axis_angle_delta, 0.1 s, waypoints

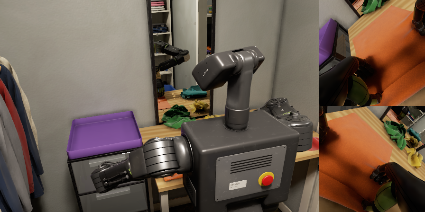R 429 -76 818, -4 0 -100, 100 6 -4, 55, tips 15 12 124, 21 82 125, 4 82 124, -13 80 122, -27 81 110. L 416 109 818, -3 0 -100, -100 -4 3, 54, tips 15 -14 124, 21 -84 125, 4 -81 125, -13 -79 122, -27 -82 109. Base. Camera -530 324 1580, 90 -18 -40, -22 -97 -6

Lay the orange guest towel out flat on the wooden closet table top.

right position: 0.5 0.0 -0.2; rotation: 0.34 -0.55 0.76 0.7; gripper: 8.5; thumb: -0.1 -1.6 -0.1; index: 0.1 1.5 -0.1; middle: 0.0 1.4 -0.1; ring: 0.0 0.6 0.0; little: 0.0 0.8 0.0
left position: 0.5 0.1 -0.3; rotation: -0.49 0.41 -0.77 0.2; gripper: 8.6; thumb: 0.0 1.9 -0.2; index: 0.0 -1.2 -0.1; middle: -0.1 -1.5 -0.2; ring: 0.0 -0.7 0.0; little: 0.1 -0.6 0.0
base: 0.0 0.0 0.0
